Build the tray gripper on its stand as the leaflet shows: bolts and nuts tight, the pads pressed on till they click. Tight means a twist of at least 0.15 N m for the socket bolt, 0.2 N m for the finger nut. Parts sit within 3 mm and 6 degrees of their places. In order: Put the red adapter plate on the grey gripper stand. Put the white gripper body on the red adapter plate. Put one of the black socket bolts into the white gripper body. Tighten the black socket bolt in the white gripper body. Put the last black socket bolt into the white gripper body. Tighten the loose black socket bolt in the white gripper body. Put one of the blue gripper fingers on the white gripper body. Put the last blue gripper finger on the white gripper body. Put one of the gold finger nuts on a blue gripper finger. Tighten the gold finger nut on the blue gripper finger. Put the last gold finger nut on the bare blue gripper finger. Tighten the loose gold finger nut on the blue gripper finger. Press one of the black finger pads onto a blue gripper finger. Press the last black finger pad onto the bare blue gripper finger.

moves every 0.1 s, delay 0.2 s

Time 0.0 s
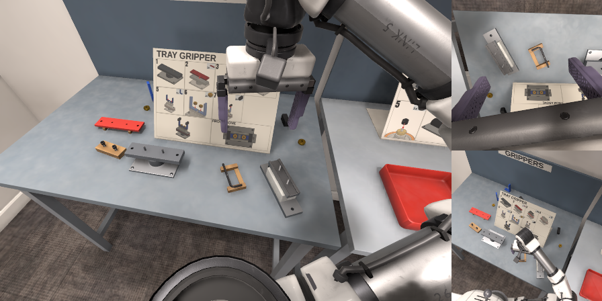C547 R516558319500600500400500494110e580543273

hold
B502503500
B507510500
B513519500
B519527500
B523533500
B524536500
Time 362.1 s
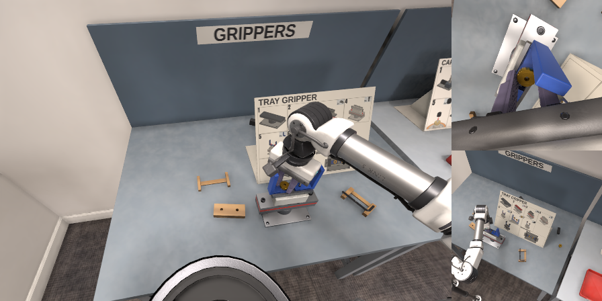C547 R542621328499600500441500581025e589561250

R500500500500538500500
R500500500500538500500
R500500500500538500500
R500500500500538500500
R500500500499538500500
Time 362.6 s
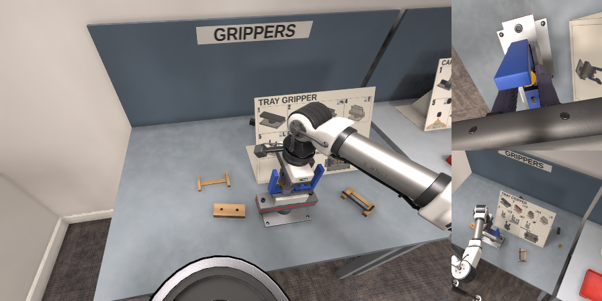C547 R542621328500600500507500600025e588557250

R500500500499537500500
R500500500500535500500
R500500500500522500500
R500500500500508500500
hold
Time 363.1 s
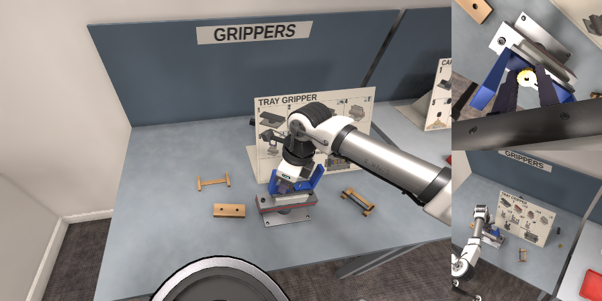C547 R542621328500600500562500578025e587552250

hold
R500500500500500500515
R500500500500500500505
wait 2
R500500500500497500500
R501500500500482500500
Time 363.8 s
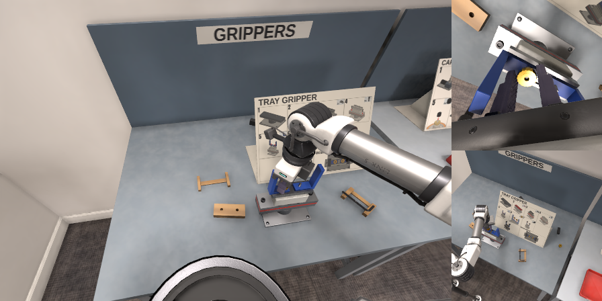C547 R542621328500600500563500577030e587552250

R501501500500465500500
R500501499500456500500
R500500500500454500500
R500500500500454500500
R500500500500455500500
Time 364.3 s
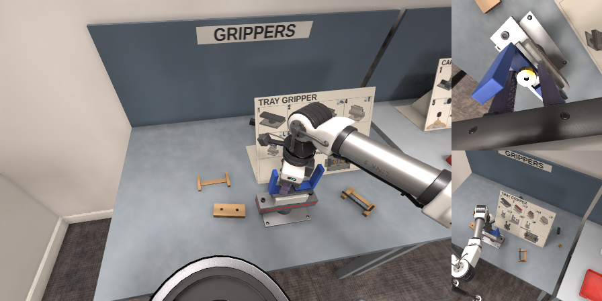C547 R542622328499600500517500599030e588557250

R500500500500455500500
R500500500500455500500
R500499500500455500500
R500499500500457500492
R500500500500473500500
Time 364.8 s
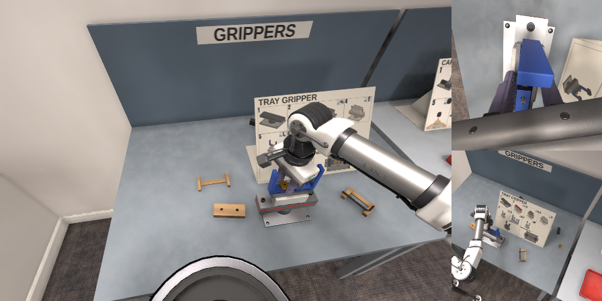C547 R543621328500600500432500573030e589562250

R500501500500490500500
hold
hold
hold
R501500499500503500500
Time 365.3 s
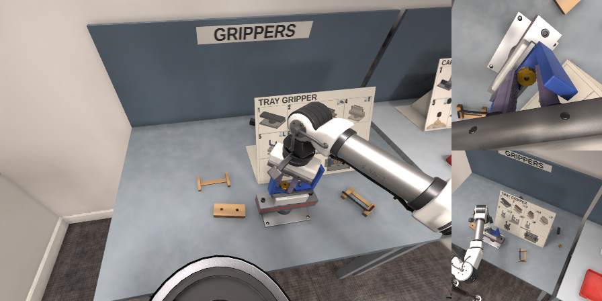C547 R543621328500600500416500555025e590563251

R500500499500516500500
R500500499500530500500
R500500499500537500500
R500500499500538500500
R500500499500538500500
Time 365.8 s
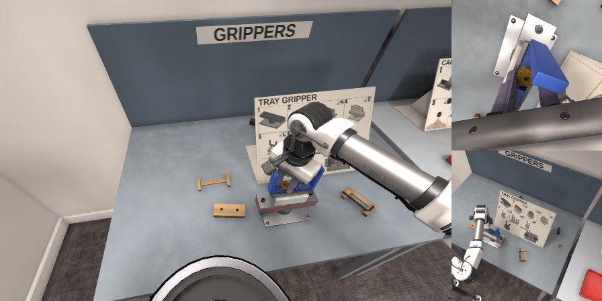C547 R542621328499600500441500581025e589561250

R500500499500538500500
R500500500499539500500
R500500500499539500500
R500501500500538500500
R500501500500538500500e498493500
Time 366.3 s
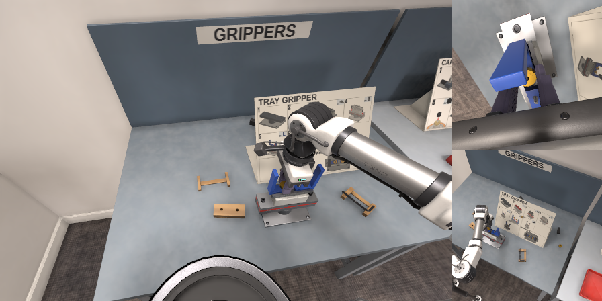C547 R542622328499600500507500600025e588557250

R500501500500538500500
R500501500500535500515
R500501500500522500505
hold
R500501500500501500500
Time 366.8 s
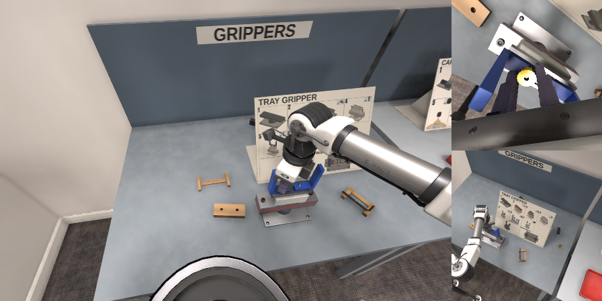C547 R543621328499600500562500578025e587553250

R500500500500497500500
R500499500500481500500
R500499500500464500500
R500500500500456500500
R500500500500455500500
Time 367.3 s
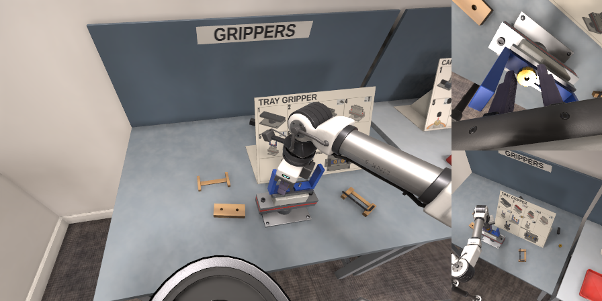C547 R543621328499600500541500591030e588555250

R500500500500455500500
R500500500500455500500
R500500500500455500500
R500500500500454500500
R500500500500454500500
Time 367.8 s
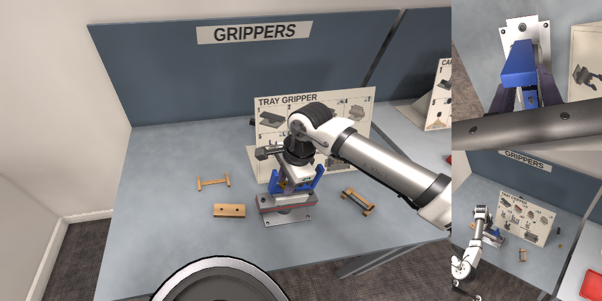C547 R543621328499600500452500588030e589560250

R500500500500458500492
R500500500500474500500
R500500500500490500500
hold
R500500500500503500500
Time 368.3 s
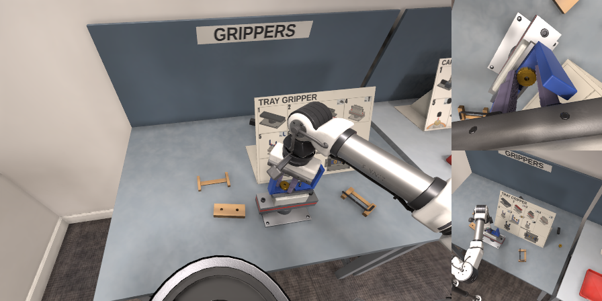C547 R542621328499600500416500555025e590563251

R500500500500516500500
R500500499500530500500
R500500499500537500500
R500500500500538500500
R500500500500538500500
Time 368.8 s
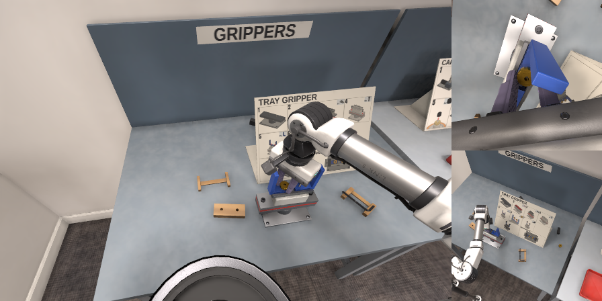C547 R542621328499600500441500581025e589561250

R500500500500537500500
R500501500500537500500
R500501500500538500500
R500501500500538500500
R500501500499538500500
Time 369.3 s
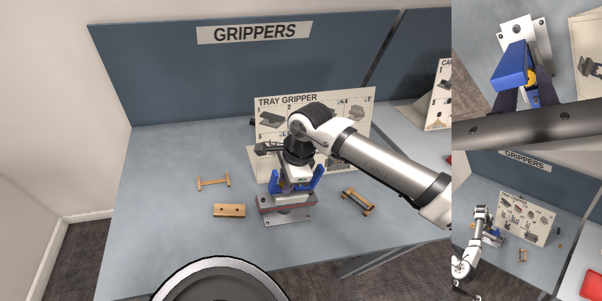C547 R542621328499600500507500600025e588557250

R500500500499538500500
R500500500500535500500
R500500500500522500500e499497500
hold
hold
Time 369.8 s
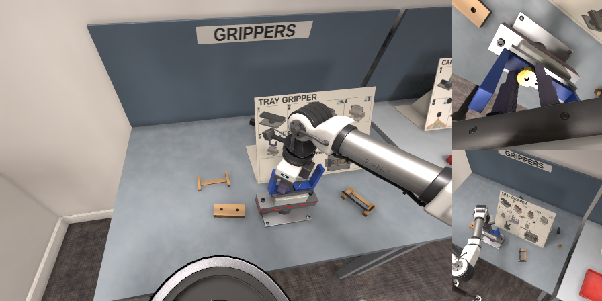C547 R542621328499600500563500577025e587553250

R500500500500500500500
hold
R500500500500500500505
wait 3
R500500500500497500500
R500501500500482500500
